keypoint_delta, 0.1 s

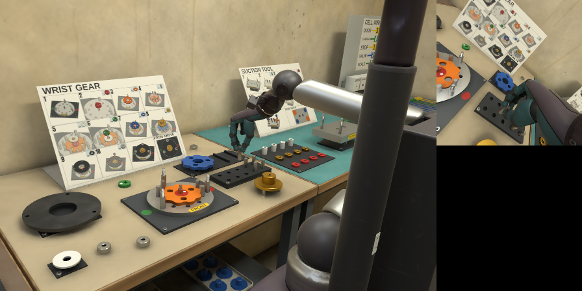R 82 369 1017, -4 100 4, -73 -6 68, 3, tips 15 37 124, 24 54 126, 6 55 125, -10 43 56, -22 42 51. Base. Camera 1338, 2 34 94, 100 -5 0

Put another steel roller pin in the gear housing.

R462498447496500503502501497t501509498i498495499m500497499r500500500l500500500 B500500500
